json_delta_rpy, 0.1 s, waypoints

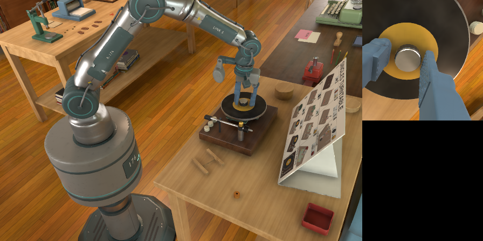R 562 232 108, -12 1 -99, -99 4 12, 43. Base. Camera 663 -803 876, -25 73 -63, 97 24 -10

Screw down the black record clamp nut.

{"arm": {"position": {"x": 7.9, "y": -16.1, "z": -0.5}, "rotation": {"roll": -0.3, "pitch": 0.1, "yaw": 55.6}}, "base": {"forward": -0.1, "left": -0.7, "turn_left": 0.0}}
